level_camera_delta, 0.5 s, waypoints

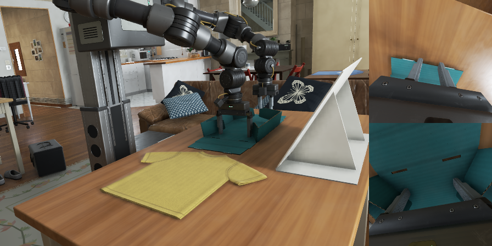R 168 324 1069, 0 100 0, -82 0 57, 110. L 366 308 1354, 1 100 1, 82 0 -57, 40. Base. Camera 338, -2 24 97, 100 8 0

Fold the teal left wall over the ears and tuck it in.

R500512500500500500501 L504519502500500500500 B500500500
